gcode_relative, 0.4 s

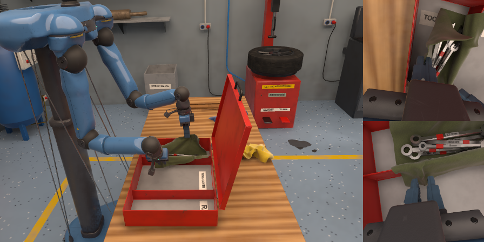R 392 -184 61, 9 62 -78, 100 -6 7, 16. L 513 -41 119, 9 -4 -100, 0 -100 4, 2. Base. Camera 547 -1281 834, -4 89 -45, 100 3 -4

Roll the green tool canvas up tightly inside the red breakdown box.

T1 G91 G1 X-2.0 Y-5.0 Z7.7
T2 G91 G1 X0.0 Y0.0 Z0.0 A0.0 B0.0 C0.0 S1.4
